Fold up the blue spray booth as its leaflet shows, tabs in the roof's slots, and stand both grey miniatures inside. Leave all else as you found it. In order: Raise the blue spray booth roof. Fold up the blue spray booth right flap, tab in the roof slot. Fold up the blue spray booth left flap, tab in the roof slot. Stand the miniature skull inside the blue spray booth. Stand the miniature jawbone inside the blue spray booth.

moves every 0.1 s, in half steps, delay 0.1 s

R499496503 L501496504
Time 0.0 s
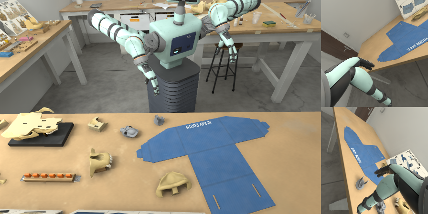C541 R481627422500600500552500415081t513490603i518589604m503590605e415569491 L572611457500600501447499585081t513510603i518411604m503410605e616566526

R499490503 L501492504
R499478506e502480499 L499478506e491472508
R500464507497500499500e500460500 L499462506497500499500e485450517
R498450508e497454495 L498450508e483442518
R497444507e494458492 L498446508e482444517
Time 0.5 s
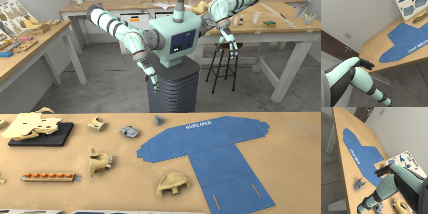C541 R481621423500600499552499415081t513490603i518589604m503590605e416565492 L571605457500600500447500585081t513510603i518411604m503410605e615560528

R499446503e495462489 L499448503e484448513
R503454501e495466489 L502454499e487454509
R502462499e493468490 L503462501e490460507
R501460502e493470490 L504460502e491460508
R501458504e492472491 L502458503e490458507
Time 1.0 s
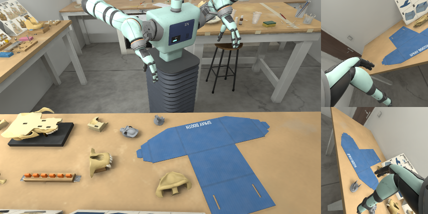C541 R481610423500600499552499415081t513490603i518589604m503590605e414554491 L571593458500600500447500585081t513510603i518411604m503410605e611546532

R501458504e492472488 L501458504e489460505
R501458502500500500500e494474487 L501458502500500500500e491460504
R501460502e493476486 L503464501e491462504
R501466502e493478486 L503468501e492464503
R501474502e493482486 L503474501e494466502
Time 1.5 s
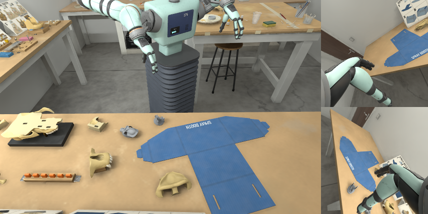C541 R481598423500600499552499415081t513490603i518589604m503590605e412546489 L571581457500600500447500585081t513510603i518411604m503410605e608534535

R501486502500500500500e497492488 L501488502501500502500e497482499
Re500500493 L502496503
hold
hold
hold
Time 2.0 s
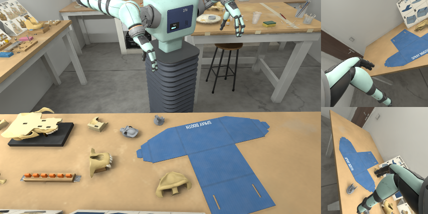C541 R481596422500600499552500415081t513490603i518589604m503590605e411543487 L572580457500600501447499585081t513510603i518411604m503410605e607530535

R501494504
B502499496
B506498488
B510497478
B515495467
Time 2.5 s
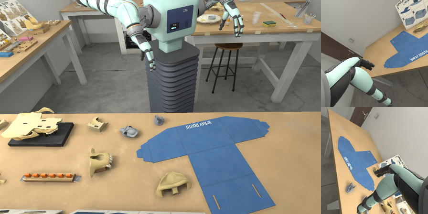C541 R478596422500600499550499413081t513490603i518589604m503590605e410543487 L569579455500600500450499586081t513510603i518411604m503410605e607529532

B520493457
B525492448
B528490440
B531489433
B533488428
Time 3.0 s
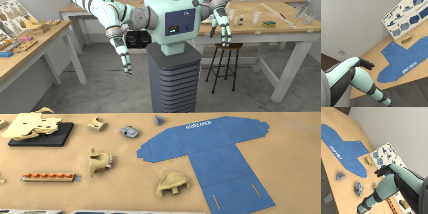C541 R454596417500600499533499405081t513490603i518589604m503590605e401543494 L551580431500600501467499594081t513510603i518411604m503410605e603530504

B535487425
B536486423
B536486422
B535487422
B534487426
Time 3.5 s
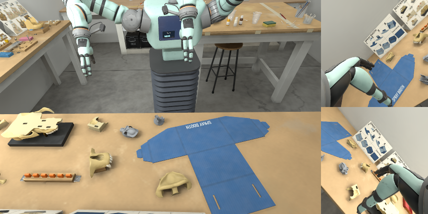C541 R421596419500600499507499400081t513490603i518589604m503590605e388543508 L517579407500600501493499600081t513510603i518411604m503410605e585529460

B533488431
B530489436
B526490442
B523492450
B519494459
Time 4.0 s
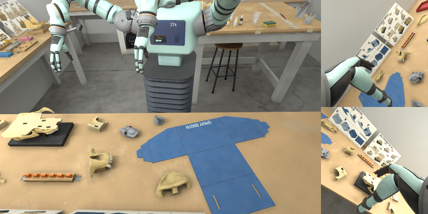C541 R387596430500600499479499402081t513490603i518589604m503590605e382543524 L477580392500600501521499598081t513510603i518411604m503410605e559529427

L505496504 B514495470
B509497481
B504499491
hold
hold
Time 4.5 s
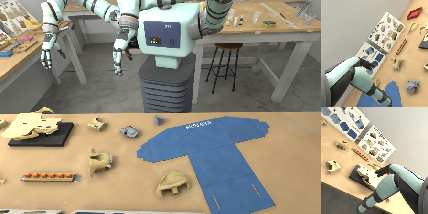C541 R378596435500600499471499404081t513490603i518589604m503590605e380542531 L464579390500600501529499596081t513510603i518411604m503410605e546529416

hold
hold
hold
hold
Li499500500m500511500
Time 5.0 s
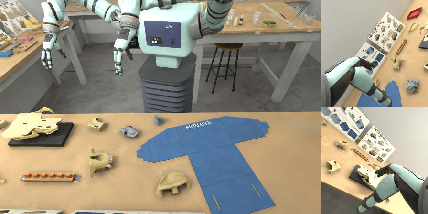C541 R378596435500600499471499404081t513490603i518589604m503590605e380543530 L464579390500600501529499596081t513510603i518411604m503410605e546529416

Li497500500m500533492
Li496500500m501547473
Li496500500m502539461
Lm502520467
hold
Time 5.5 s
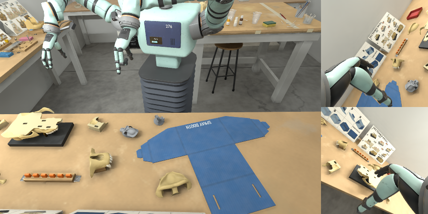C541 R378596435500600499471499404081t513490603i518589604m503590605e380543531 L465579391500600501529499596062t513510603i513411604m505461574e546529416

Lm500501493
hold
Lm500500499
L503500501503504501500
L501504497504512499500
L502512492507520500500
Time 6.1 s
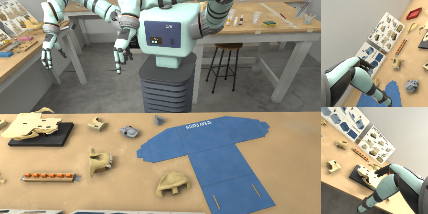C541 R378596435500600499471499404081t513490603i518589604m503590605e380543531 L464580391500600502530498595060t513511603i513412604m505463562e546530415

L503516486510528501500e518550466
L506520477512536504500e526568459
L511526466512544507500e535582458
L521530455507546510500e538592460
L534534439502546513500e552602466
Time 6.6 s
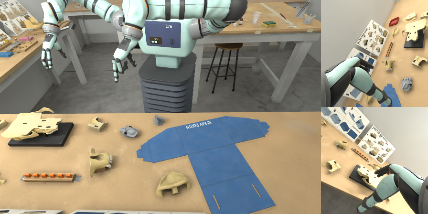C541 R378596435500600499471499404081t513490603i518589604m503590605e380543530 L465585385501599511557491582060t513511603i513412604m505463562e552545406

L552540423495546518500e560608475
L572550409487542520500e569616485
L594560399479536519500e574620499
L617572391471528514500e578618513
L641580390463520510500e581608528
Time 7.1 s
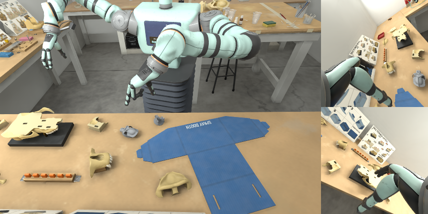C541 R378596435500600499471499404081t513490603i518589604m503590605e380543531 L480598362489599505585507552060t513511603i513412604m505463562e570575401

L662590400458514502500e581602540
L679592412455508494500e579588551
L689592427457504485500e574576557
L693584447458502477500e569560560
L685576464462500472500e561548560
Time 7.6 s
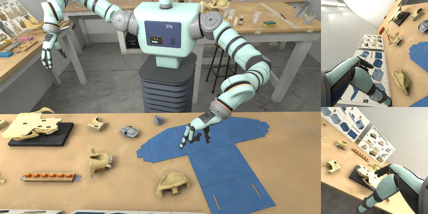C541 R379596435500600499471499404081t513490603i518589604m503590605e380542531 L525622334488594469591523535060t513511603i513412604m505463562e592600413

L670564478466498470500e552536557
L649550493473498470500e543526551
L621536502480498473500e534516540
L587524505486498478500e523510528
L553512503491498487500
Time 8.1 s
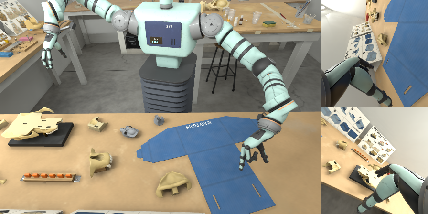C541 R379596435500600499471499404081t513490603i518589604m503590605e380543531 L569639328511582444595508530060t513511603i513412604m505463562e607610428

L523502502496500493500
hold
hold
hold
hold
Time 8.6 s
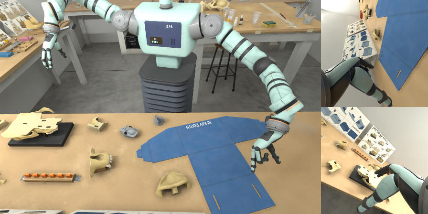C541 R379596435500600499471499404081t513490603i518589604m503590605e380543530 L577640328516579440595503530060t513511603i513412604m505463562e609610430

L499496503
L498494504
L498494504
hold
hold
R555518485502494499500t500503501i500497501m500497500 L501502502t500497501i500503501
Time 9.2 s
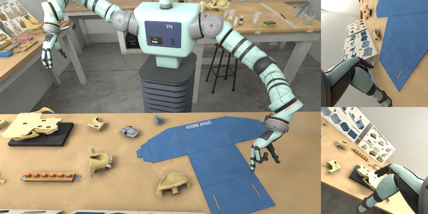C541 R379596435499600499471499404081t513490603i518589604m503590605e380543530 L576640328516579441595503530060t513511603i513412604m505463562e609610430

R605538471502490499500t500508501i500491501m500491500e424648435 L501508502t500492501i500508498
R616542462498490501500t500512501i500489501m500488500 L500510500t500489497i500512493
R622542455498486501500t500512500i500489500m500488500 L498508501t500488492i500512488
R627544457500486500500t500507501i500497500m500499500 L499508503t500489487i500510488
R629542463500486500500t500499500m500499500 L502508503t500490489i500503494
